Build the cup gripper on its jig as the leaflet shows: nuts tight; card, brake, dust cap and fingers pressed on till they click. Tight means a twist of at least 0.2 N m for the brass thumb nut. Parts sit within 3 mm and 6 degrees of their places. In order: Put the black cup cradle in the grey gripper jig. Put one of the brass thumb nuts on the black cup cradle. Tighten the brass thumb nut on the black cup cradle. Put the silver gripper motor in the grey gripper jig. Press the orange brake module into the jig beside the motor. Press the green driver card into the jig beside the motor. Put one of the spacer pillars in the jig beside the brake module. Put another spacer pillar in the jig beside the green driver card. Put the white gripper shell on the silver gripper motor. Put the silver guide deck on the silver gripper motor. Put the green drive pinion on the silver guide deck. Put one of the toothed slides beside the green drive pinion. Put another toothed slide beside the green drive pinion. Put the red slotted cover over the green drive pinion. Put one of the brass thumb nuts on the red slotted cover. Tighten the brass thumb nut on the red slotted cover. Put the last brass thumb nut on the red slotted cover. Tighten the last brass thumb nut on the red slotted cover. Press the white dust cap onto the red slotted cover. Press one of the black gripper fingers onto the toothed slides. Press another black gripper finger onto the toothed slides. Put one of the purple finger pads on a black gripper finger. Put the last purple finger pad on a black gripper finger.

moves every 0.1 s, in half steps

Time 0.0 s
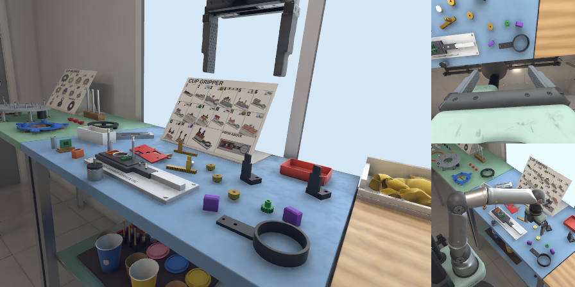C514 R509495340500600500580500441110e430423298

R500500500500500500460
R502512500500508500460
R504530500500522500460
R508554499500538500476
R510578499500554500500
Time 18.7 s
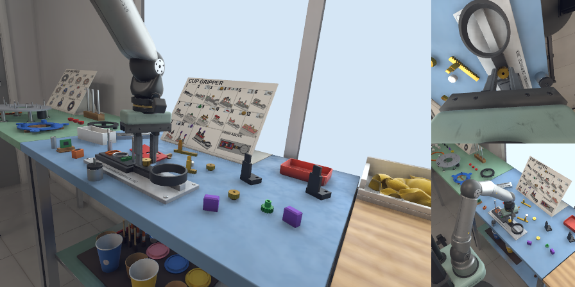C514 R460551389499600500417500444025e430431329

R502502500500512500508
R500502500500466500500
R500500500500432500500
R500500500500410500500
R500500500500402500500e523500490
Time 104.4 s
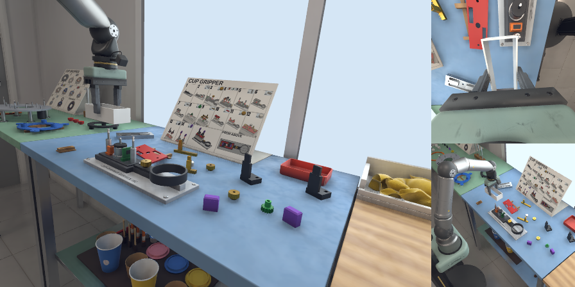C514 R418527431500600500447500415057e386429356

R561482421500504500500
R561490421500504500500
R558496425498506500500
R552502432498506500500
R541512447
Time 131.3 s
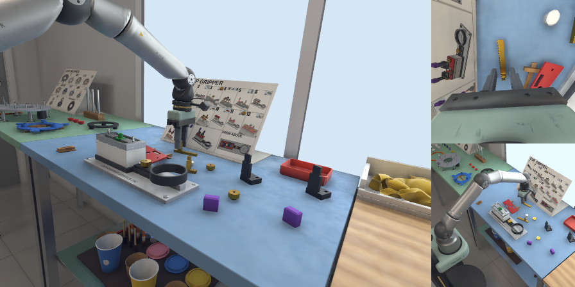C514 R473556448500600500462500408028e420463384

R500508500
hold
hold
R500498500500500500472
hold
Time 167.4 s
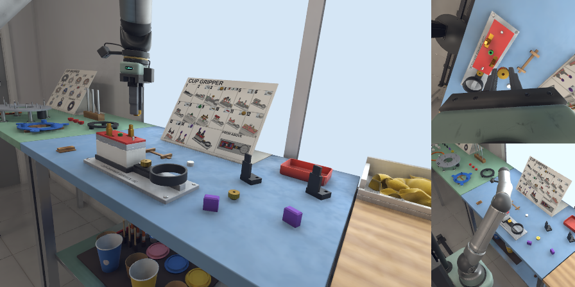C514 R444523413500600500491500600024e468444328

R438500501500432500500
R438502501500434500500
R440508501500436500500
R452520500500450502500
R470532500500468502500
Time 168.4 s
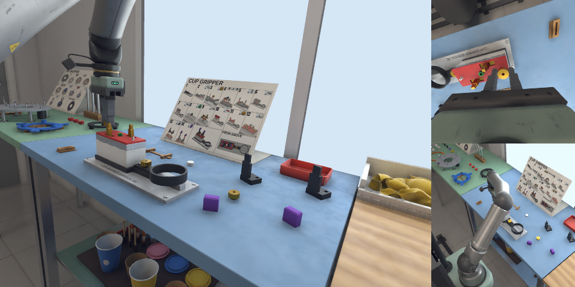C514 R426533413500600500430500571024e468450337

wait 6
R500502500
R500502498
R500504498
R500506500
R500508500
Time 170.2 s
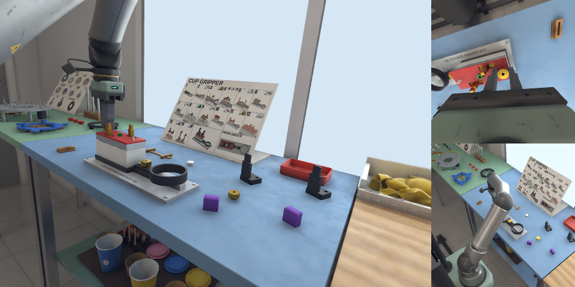C514 R426536413500600500430500572024e468451337

R500502500500522500500
R500502500498548500500
R500502500498574500500
R500502500500596500500e474482494
R500502498500606500500
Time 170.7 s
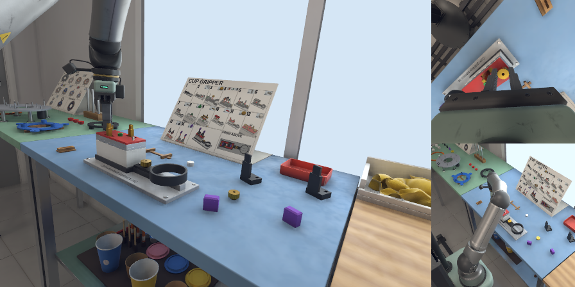C514 R426536413500600500478500597024e464448336

R500502498498606500500
R500502498498606500500
R500502498498606500500
R500502498498604500500
R500502496498604500500
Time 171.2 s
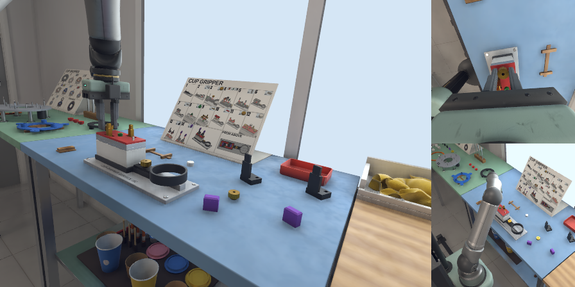C514 R426536413499600501572500570024e454443334

R500502496498606500500e474492498
R500502496498606500500
R498502496498606500500
R498502496498606500500
R498502496498606502500
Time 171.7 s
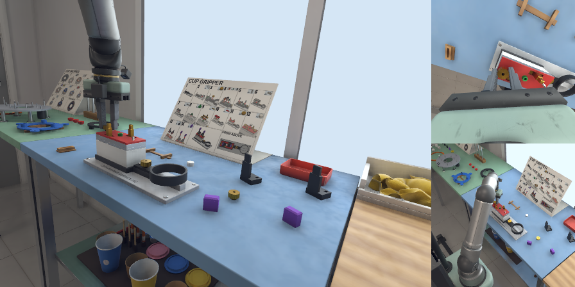C514 R426536413500600501597500475024e446440333

R498502496498606502500
R498502496498606500500
R498502496498606500500
R496504496498604502500
R496504498498604500500
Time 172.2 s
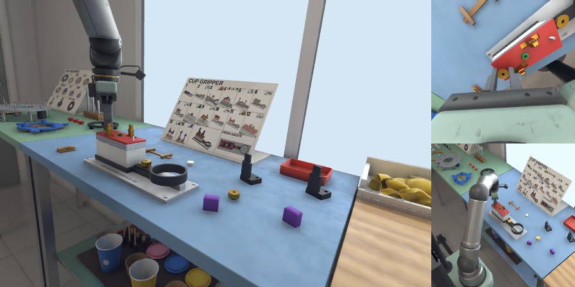C514 R426536413500600500529500404024e438438332

R496504498498606500500e482498501
R496504498500602500500
R496502498500582500500
R496504500500554502510
R496504500500510502508
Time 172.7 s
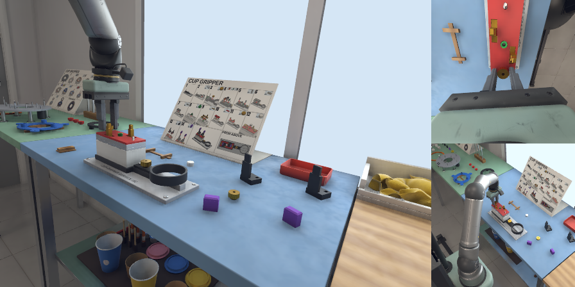C514 R426536413500600500449500414034e433438332

R500502500500466500500
R502498500500430500500
R500498500500408500500
R500500500500402500500
R500500500500400500500
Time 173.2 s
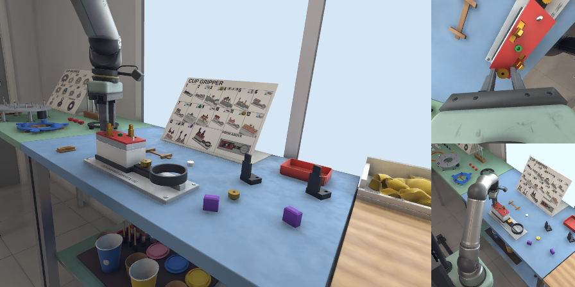C514 R426536413500600500512500401032e437438332

R500500500500400500500
R500502500500402500500
R500502500500400500500
R500500500500400500500e532508503
R500498500500402500500
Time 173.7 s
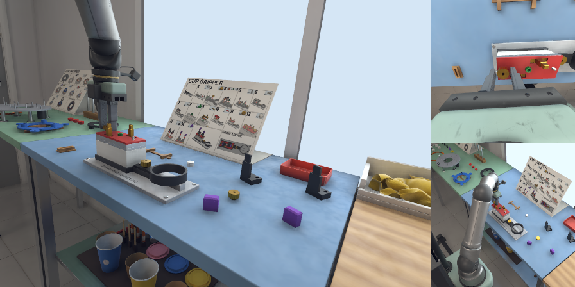C514 R426536413500600500589500454032e444440333

R500500500500402500500
R498502500500400500500
R500500500500400500500
R500500500500400502500
R500500500500402500500
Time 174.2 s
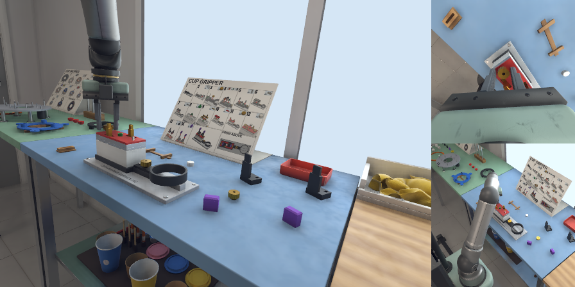C514 R426536413500600500592500538032e452442334

R502500500500402500500
R500500500500400500500
R500502500500400500500e536518507
R498500500500400500500
R500500500500402500500
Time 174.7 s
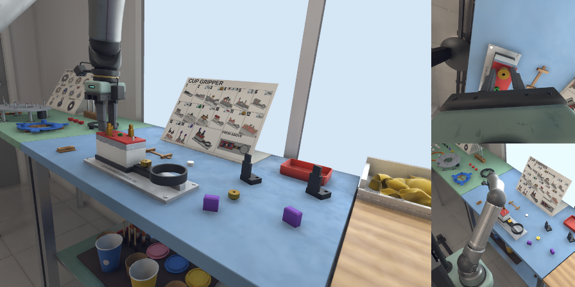C514 R426536413500600500511500599032e461446336

R500500500500400500500
R500500500500400500500
R500500500500404502500
R500500500500422502500e530522506
R502500500500446500500
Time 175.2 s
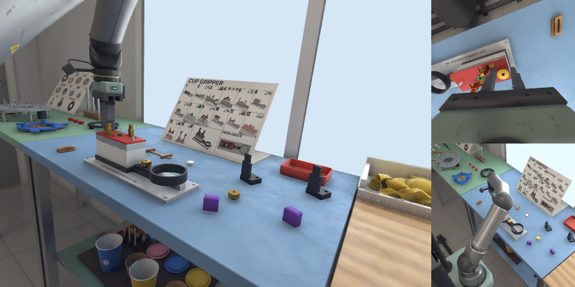C514 R426536413500600500430500571032e469452338

R498500500500472500500
R498500500500492500500
hold
hold
R500500500500522500468
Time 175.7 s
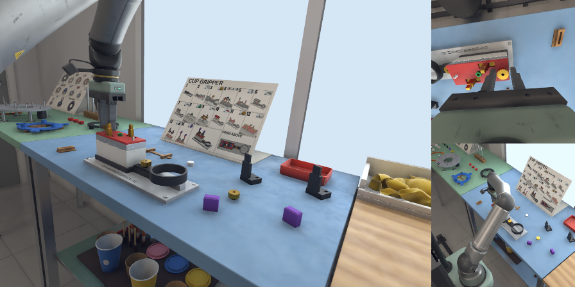C514 R426536413500600499423500563032e470453338

R502500500500546500500
R500500500500570500500
R500500500500590500500
R500500500500600498500e472480494
R500500498500600498500
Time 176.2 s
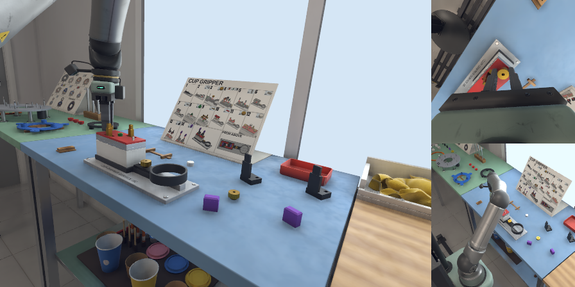C514 R426536413500600500480500598025e463448336

R500500498500600500500
R500500498498598500500
R500500498498600500500
R500500498498600500500
R500500498498600500500
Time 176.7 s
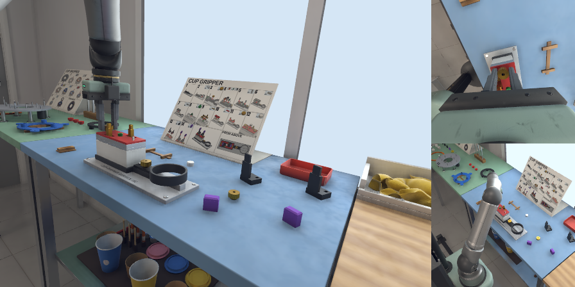C514 R426536413500600500576500565025e454443334

R500500496498600500500
R500500496498600500500
R498500496498600500500
R498500496498598500500e480494498
R498500496498598500500
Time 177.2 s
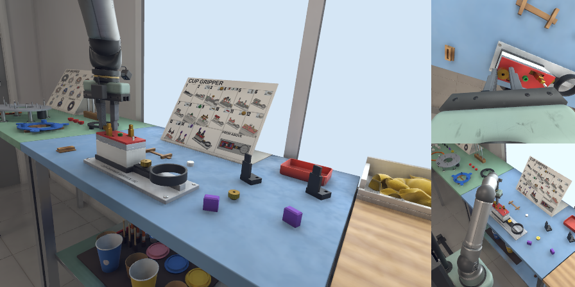C514 R426536413500600501597500474025e447440333

R498502496498600500500
R498502496498600500500
R498502496498600502500
R498502496498600502500
R496502498498598500500
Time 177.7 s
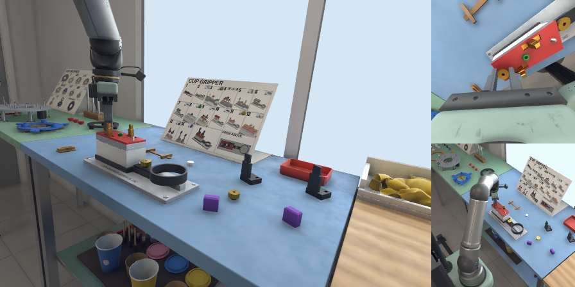C514 R426536413500600500533500406025e440439333

R496502498498598500500
R496502498500600500500
R496502498500596500500
R496502498498578500500
R496502500498552500510
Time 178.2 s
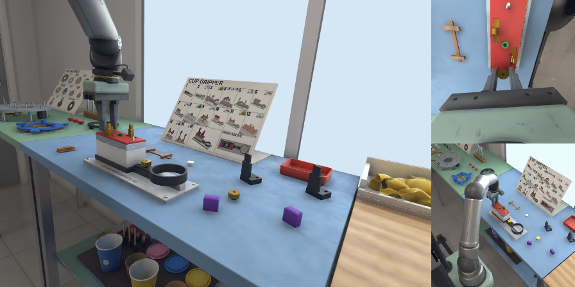C514 R426536413500600500451500413025e433438332

R496502500500508500508
R498502500500464500500
R502500498500430500500e524502502
R500500500500408502500
R500500500500402502500
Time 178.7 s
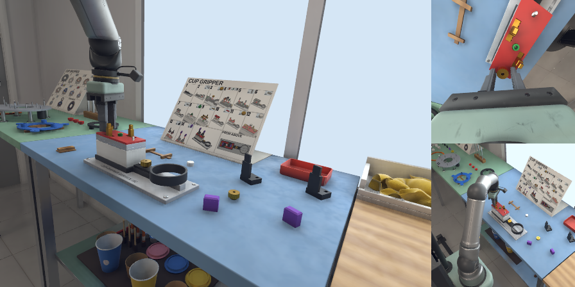C514 R426537413499600500502500400033e436438332

R500500500500402500500
R500500500500400500500
R500500500500400500500
R500500500500400500500
R500500500500400500500
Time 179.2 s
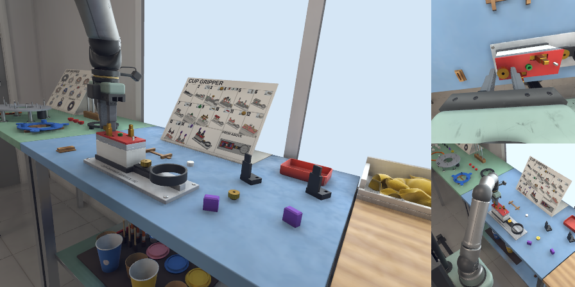C514 R426537413500600500578500437033e443439333

R500500500500400500500
R500500500500400500500e532508505
R500500500500400500500
R500500500500402500500
R498500500500402500500
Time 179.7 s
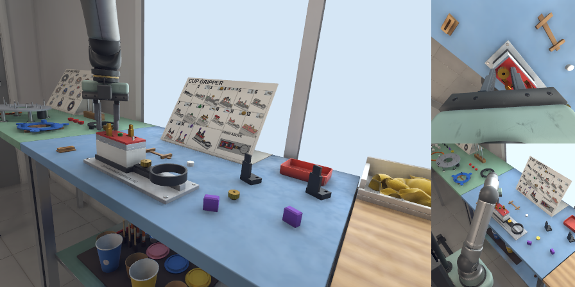C514 R426536413500600500593500538033e450441334

R500500500500400500500
R502500500500400500500
R500500498500400500500
R500500500500402502500e536518505
R500500500500402502500
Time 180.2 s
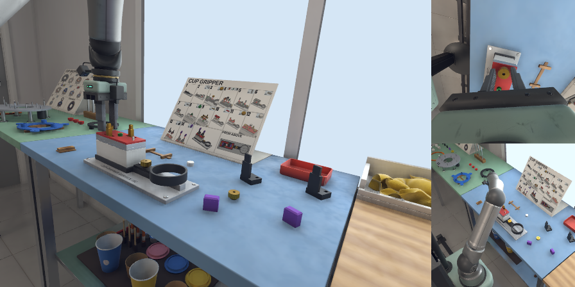C514 R426536413499600500521500598033e459445335

R500500500500400500500
R498500500500400500500
R500500500500400500500
R500500500500404500500e536524507
R500500500502422500500
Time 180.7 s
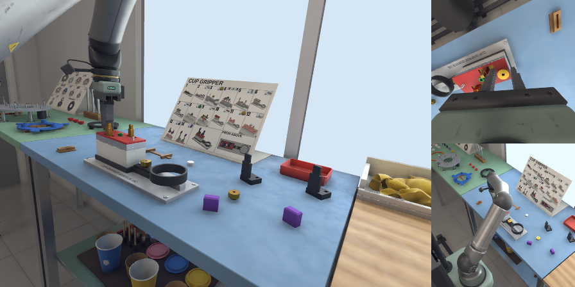C514 R426536413500600500434500575033e467451337

R502500500500446500500
R498500500500472500500
hold
R502500500500498500500
hold
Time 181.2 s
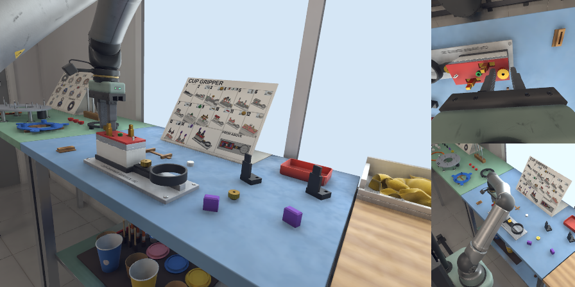C514 R426536413500600500421500561033e470453338

R500500500
R498500500500506500467
R500500500500522500500
R500500500500544500500
R500500500500570500500
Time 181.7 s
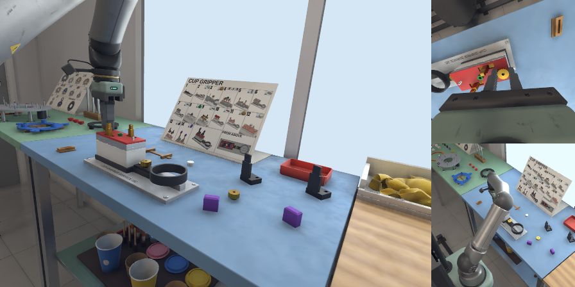C514 R426536413500600500438500579025e468451337

R500500500500590500500
R500500500500598500500
R500502498500600500500e472484494
R500502498500600500500
R500502498498600500500
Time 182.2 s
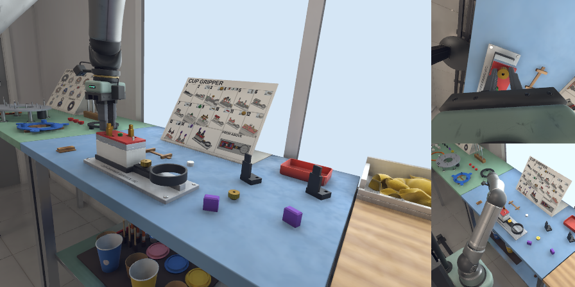C514 R426536413500600500528500596025e460446335

R500502498498600500500
R500502498498600500500
R500502498498600500500
R500502496498600500500
R500502496498600500500
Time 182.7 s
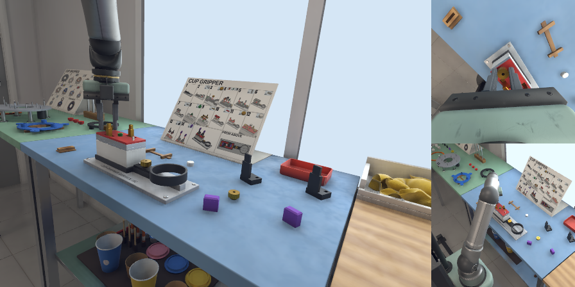C514 R426536413500600501595500531025e451442334

R498502496498600500500
R498502496498598500500e480494498
R498502496498598500500
R498502496498600500500
R498502496498600500500
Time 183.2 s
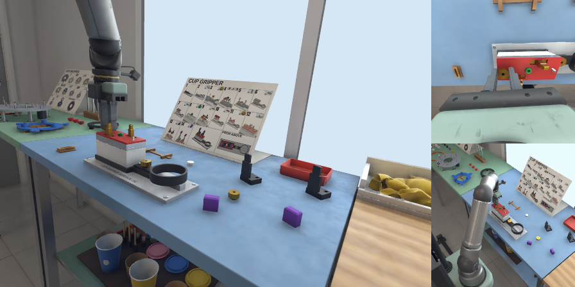C514 R426536413500600501585500447025e444439333

R498502496498600500500
R498502496498598500500
R496502498498598500500
R496502498498600500500
R496502498500600500500
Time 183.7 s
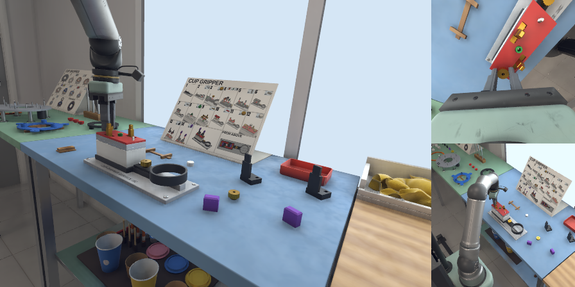C514 R426536413500600500504500400024e437438332

R496502498500596500500
R498502498500578500500
R498502498500550500510
R498502500500508500508
R498502500500466500500
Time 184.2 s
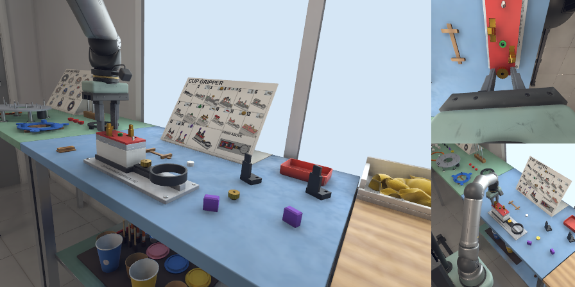C514 R426537413500600500454500411032e432438332

R500500500500430500500e524502502
R500500500500408500500
R502500500500402500500
R498500500500400502500
R498500500500400500500
